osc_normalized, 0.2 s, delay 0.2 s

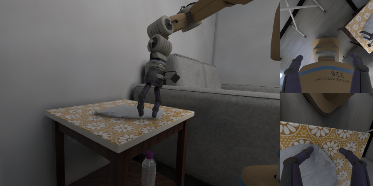R 309 -392 529, 16 20 -97, 61 75 26, 70, tips 0 -44 146, 0 43 147. L 284 -10 919, 0 0 -100, 0 -100 0, 126, tips 0 75 146, 0 -74 147. Camera 386 98 650, -9 -99 -11, -100 9 3

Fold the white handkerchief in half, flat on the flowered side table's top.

[0.035, 0.034, 0.003, 0.000, 0.000, 0.000, -0.11, 0.000, 0.000, 0.000, 0.000, 0.000, 0.000, 0.000, 0.000, 0.000, 0.000, 0.000, 0.000, -1.00, 0.000, 0.000, 0.000, 0.000, 0.000, 0.000]
